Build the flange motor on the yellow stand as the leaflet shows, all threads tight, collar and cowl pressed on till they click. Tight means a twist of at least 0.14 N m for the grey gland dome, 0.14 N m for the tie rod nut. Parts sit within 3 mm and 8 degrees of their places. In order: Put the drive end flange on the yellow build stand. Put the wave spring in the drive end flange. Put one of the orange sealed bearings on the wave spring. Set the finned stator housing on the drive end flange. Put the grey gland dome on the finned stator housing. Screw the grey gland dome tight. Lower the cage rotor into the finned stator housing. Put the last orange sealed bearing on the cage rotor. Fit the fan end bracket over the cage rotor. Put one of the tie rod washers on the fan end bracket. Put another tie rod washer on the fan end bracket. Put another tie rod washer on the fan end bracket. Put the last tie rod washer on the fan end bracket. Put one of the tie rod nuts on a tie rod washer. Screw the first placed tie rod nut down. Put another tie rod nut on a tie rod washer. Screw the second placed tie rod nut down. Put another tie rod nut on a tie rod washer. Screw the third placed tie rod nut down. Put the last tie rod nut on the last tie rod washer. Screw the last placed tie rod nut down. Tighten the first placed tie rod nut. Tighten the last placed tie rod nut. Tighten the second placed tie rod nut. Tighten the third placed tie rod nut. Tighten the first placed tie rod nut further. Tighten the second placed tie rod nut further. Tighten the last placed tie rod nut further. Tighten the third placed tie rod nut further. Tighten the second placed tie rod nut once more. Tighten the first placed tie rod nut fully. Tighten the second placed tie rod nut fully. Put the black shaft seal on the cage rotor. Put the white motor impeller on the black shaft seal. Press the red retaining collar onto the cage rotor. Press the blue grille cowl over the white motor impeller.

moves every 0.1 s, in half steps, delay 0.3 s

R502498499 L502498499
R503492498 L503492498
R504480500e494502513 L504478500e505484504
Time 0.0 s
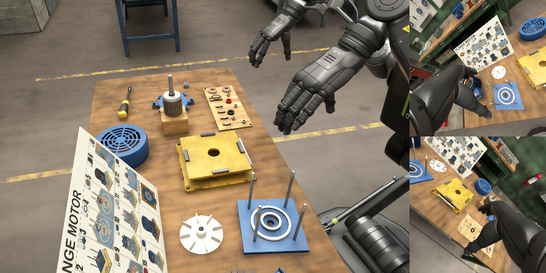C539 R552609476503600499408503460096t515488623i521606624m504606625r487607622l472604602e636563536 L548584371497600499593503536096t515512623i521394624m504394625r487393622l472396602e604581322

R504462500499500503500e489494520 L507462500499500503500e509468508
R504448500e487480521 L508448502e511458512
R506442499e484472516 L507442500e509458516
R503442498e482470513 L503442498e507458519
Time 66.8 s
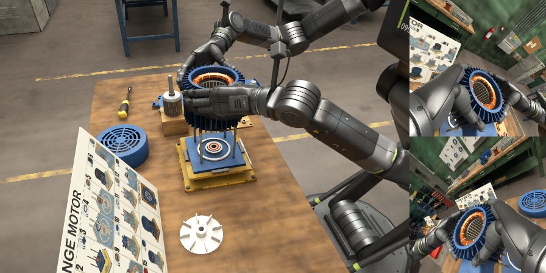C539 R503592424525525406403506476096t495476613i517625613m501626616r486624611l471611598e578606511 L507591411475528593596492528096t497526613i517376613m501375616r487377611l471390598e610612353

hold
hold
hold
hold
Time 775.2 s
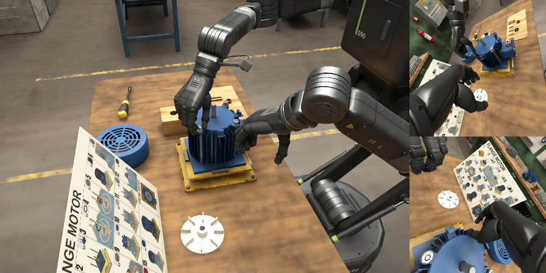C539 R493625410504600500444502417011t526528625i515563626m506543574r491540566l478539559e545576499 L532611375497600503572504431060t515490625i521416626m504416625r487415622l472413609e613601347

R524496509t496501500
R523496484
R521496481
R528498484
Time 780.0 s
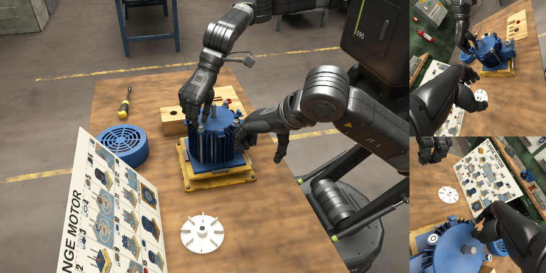C539 R495625416502600501443502418008t515531625i515564626m506543574r491540566l478539559e543576508 L531611376498600502572504431060t515490625i521416626m504416625r487415622l472413609e613601347

R497506439
R493504451
R485496497
R485496522
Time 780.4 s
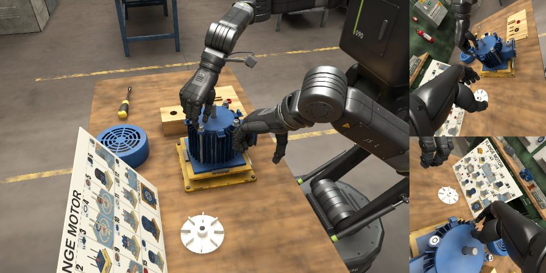C539 R496625415503600500442502419008t515531625i515565626m507544575r491540566l478539559e543575507 L531611376498600502572503431060t515490625i521416626m504416625r487415622l472413609e613601347

R483498526t499500500
R478500517
R475502512
R487504517
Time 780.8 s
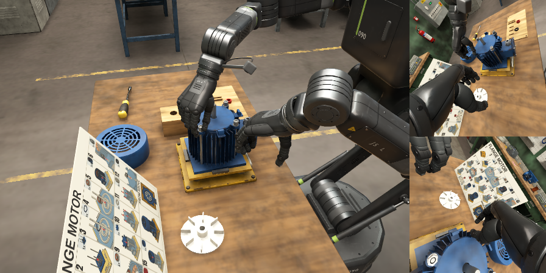C539 R495625408504600501444503417008t518531625i516563626m506543574r491540566l478539559e545576500 L532611374497600503572504431060t515490625i521416626m504416625r487415622l472413609e613601347

R502504527
R516504516
R522496499
R519496493
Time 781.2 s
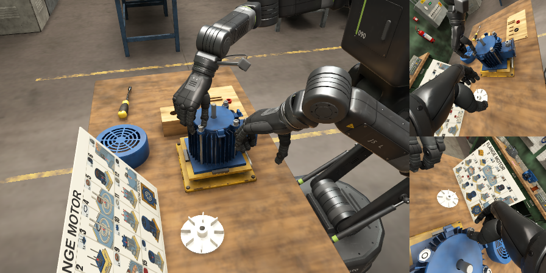C539 R492625411504600501444503417013t518525626i516563626m507544575r491540566l478539559e545576500 L532611375497600503572504431060t515490625i521416626m504416625r487415622l472413609e613601347

R511496496
hold
hold
hold
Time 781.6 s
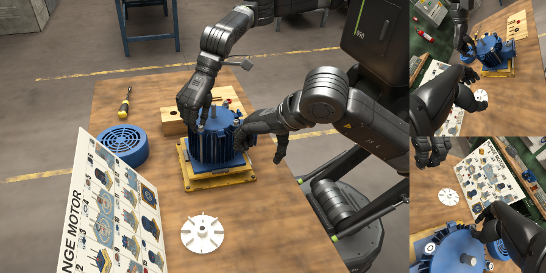C539 R495626412503600501444502417008t514531625i515563626m506543574r491540566l478539559e544576504 L531611375497600503572504431060t515490625i521416626m504416625r487415622l472413609e613601347

hold
R502498503500486500500t501498500i500502500
R505500504500472500500
R505500504500464500500
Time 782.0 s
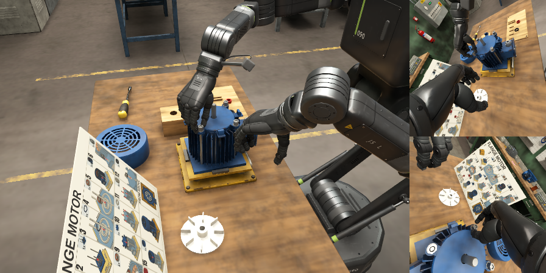C539 R495626412503600501444502417008t514530625i515563626m506543574r491540566l478539559e544576504 L531611375498600503572504431060t515490625i521416626m504416625r487415622l472413609e613601347

R504498502500464500500
R502498503500462500500e505500481
R501498502498464501500
R501496502498478501500
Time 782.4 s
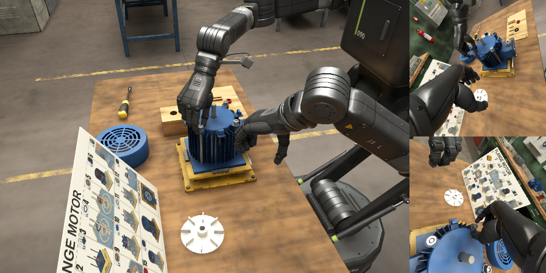C539 R495626413503600501457503410010t515529625i516565626m506543574r491540566l478539559e544578503 L531611375497600503572504431060t515490625i521416626m504416625r487415622l472413609e613601347

R504498502
hold
R502498503500500500500
hold
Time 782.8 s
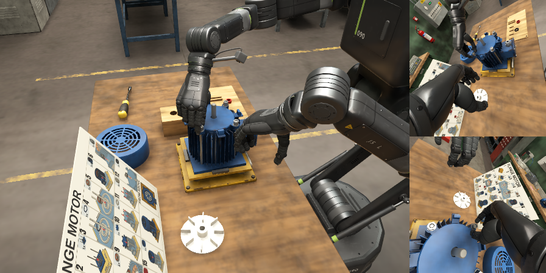C539 R495626412503600502479502402011t516529625i516565626m506543574r491540566l478539559e545578500 L531611375498600503572504431060t515490625i521416626m504416625r487415622l472413609e613601347

hold
hold
hold
hold
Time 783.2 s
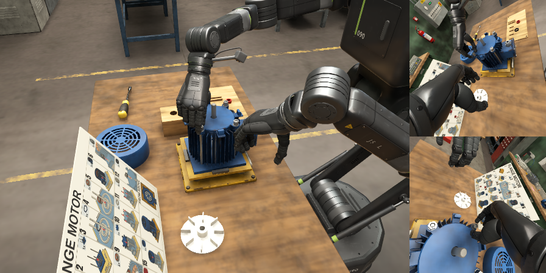C539 R495626413503600502479502402011t516529625i516565626m506543574r491540566l478539559e545578500 L531611375497600503572504431060t515490625i521416626m504416625r487415622l472413609e613601347

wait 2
R501496502t499506500i500494500e500490496
R503496501500498500500e500486493
R503496501t500506500i500494500e500488493
Rt500504499i500496499e500490496
Rt501508497i501492497m500500497r500501498l501500498
R502496503500498500500t501510497i502490497r500500497
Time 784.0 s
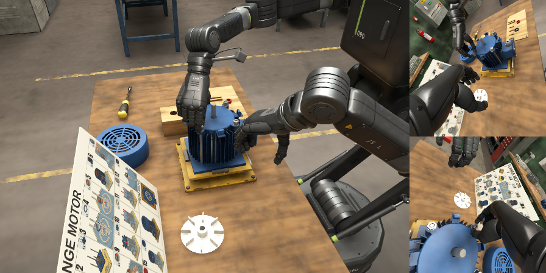C539 R495626412503600502480502402005t515532625i516561626m506543574r491540566l478539559e545576500 L531611375498600503572504431060t515490625i521416626m504416625r487415622l472413609e613601347

Rm500500497l501501497
R502506503500496500500m500500497r499500497
Ri500497499m500500497r499500497l501500498
Rm500500497l500500498
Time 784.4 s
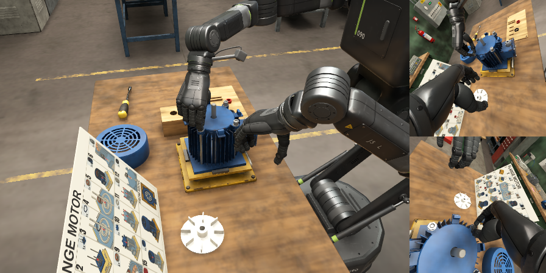C539 R496624412503600502480502402000t516535624i517555624m507544573r491540564l479539558e545575500 L531611375497600503572504431060t515490625i521416626m504416625r487415622l472413609e613601347

Rm500500497r500500497l500500498
R502512503t500503499i500498499m500500497l500500498
Rm500500497r500501498l500501498
Rt501502500i500499500m500500497
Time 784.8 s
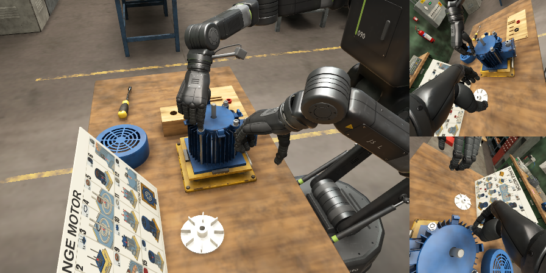C539 R496624412503600501482502402000t515540623i517552624m507544569r490540560l478540555e545574499 L531611375497600503572504431060t515490625i521416626m504416625r487415622l472413609e613601347

Rt501504499i500498499l501501498
Rt501505499i500497499m499500497r500501499
Rt501504499i500497499l501500499
Rt501503499i500498499r499502499
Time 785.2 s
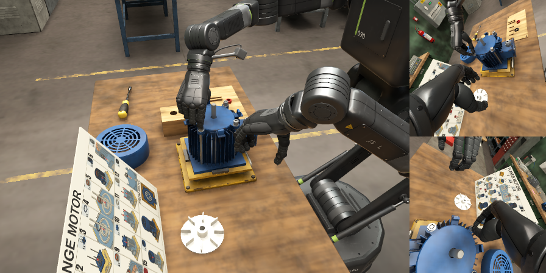C539 R496624412503600501482502402000t514539623i517553624m507545567r490541558l477541553e545574499 L531611375497600503572504431060t515490625i521416626m504416625r487415622l472413609e613601347

Ri500499500m500499499r499501500l501500501
Rt501502500i500501500m500499501r500500501
Rt501503500i500499500
Rr500500501
hold
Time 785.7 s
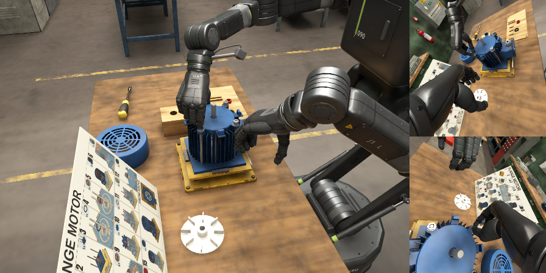C539 R495624412503600501482502402000t515539623i517553624m507545565r490542557l477541552e545575499 L531611375497600503572504431060t515490625i521416626m504416625r487415622l472413609e613601347

Rt500501500i499500500l501499501
Rt499500500i499501500m500499501r500500501
Rt500499500m500499502r500499502l501499502
Ri500501500m499499502r500499503l501500502
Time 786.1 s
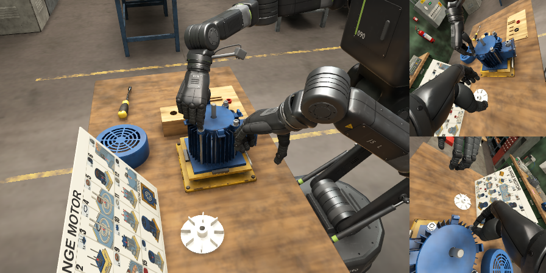C539 R496624412503600501482502402000t516540623i517553624m507545567r490542559l478541553e545575499 L531611375497600503572504431060t515490625i521416626m504416625r487415622l472413609e613601347

Rt500499500m499499502l501500502
Rm499499502r500500502l501500502
Rt500502500i500498500
Rt500505499i500496499m500500498r499500499l501500499
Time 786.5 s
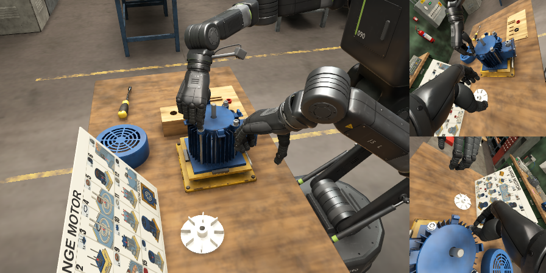C539 R496624412503600501482502402000t515539623i517554625m507544569r490541561l478540555e545574499 L531611375497600503572504431060t515490625i521416626m504416625r487415622l472413609e613601347

Rm500500497r499500497l501501498
Rt500502499i500498499m500500497
Rt501501500i499500500m500500497r500501498l501500498
Rt501500500i500501500m500500499r500501500l501500500
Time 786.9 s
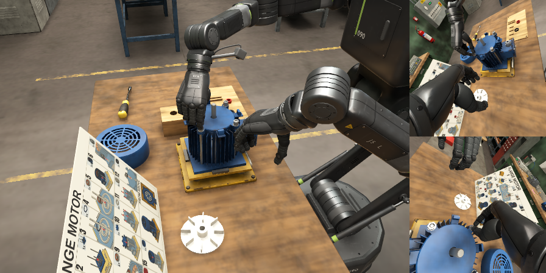C539 R496624412503600501482502402000t515540623i517553625m506544570r490541562l478540556e545574499 L531611375497600503572504431060t515490625i521416626m504416625r487415622l472413609e613601347

Ri500502500r500500501l501499501
R503512505t500499500m499499502r500500502
Rl501499502
Rt500503500i500497500l501500501
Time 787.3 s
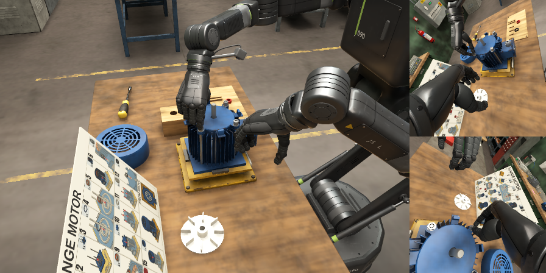C539 R496624412503600501482502402000t515539623i517554625m507544568r490541560l478540554e545574499 L531611375497600503572504431060t515490625i521416626m504416625r487415622l472413609e613601347

Rt500506499i500495499m500500498r500501498l501501498
R501498502500500500500i500494498m500500497
Rr500500497
Rt501505499i501496499m500500497r499500497l500501498
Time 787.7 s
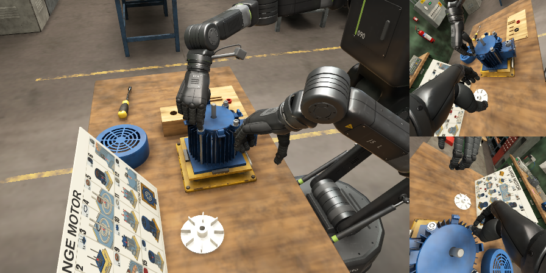C539 R496624412503600501482502402000t515540623i517554625m506544570r490541562l478540556e545574499 L531611375497600503572504431060t515490625i521416626m504416625r487415622l472413609e613601347

Rt501506498m500500497l500501498
Rm500500497
Ri500497499r500501499l500500499
R502502503t501500500i499502500m500500502r500500501l500499501
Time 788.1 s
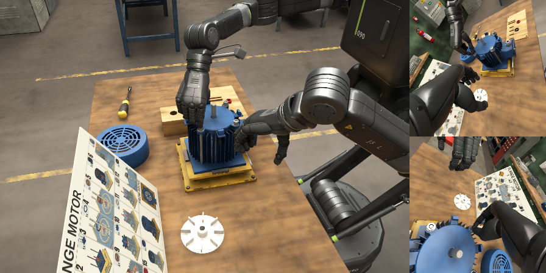C539 R495623412503600501482502402000t515540624i517551623m507544567r490541559l478541554e545574499 L531611375498600503572504431060t515490625i521416626m504416625r487415622l472413609e613601347

Rt500492501i498509501m500500506r500499505l501498505
Rt500488501i498514501m500500509r500497507l501498506
Rt500488501r500498507l501499506
Rr500500505
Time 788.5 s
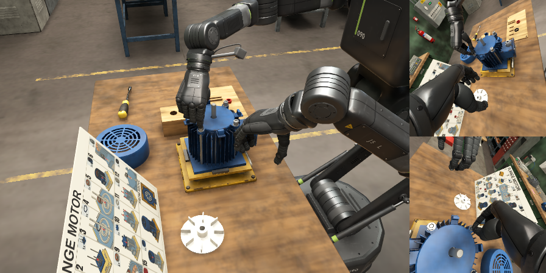C539 R495623412503600501482502402000t515541623i517552624m507544566r490542558l478541553e545574499 L531611375497600503572504431060t515490625i521416626m504416625r487415622l472413609e613601347

Rt500497500r500501502
hold
hold
hold
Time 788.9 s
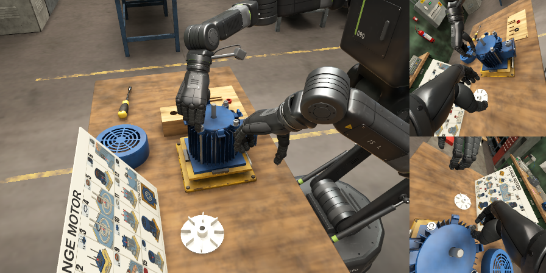C539 R495624412503600502482502402011t515528624i515565625m507544574r490540566l479539560e545575499 L531611375498600503572504431060t515490625i521416626m504416625r487415622l472413609e613601347

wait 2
R502504503500512500500
R503510505500526500500
R503506505500534500500
R504500502500534500500
R503496501500534500500
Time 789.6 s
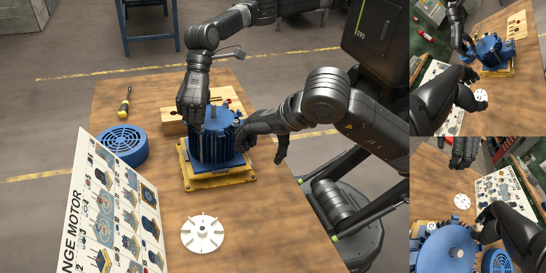C539 R495625412503600502477502403011t515528624i515565625m507544574r490540566l479539560e544575501 L531611375498600503572504431060t515490625i521416626m504416625r487415622l472413609e613601347

R501498502500534500500t500502500i500499500
R492498509500522500500t501506499i501496499l500500499
R487498517t500502500i500499500l500499500
R497498527t500505499i500496499l500500499e495492519
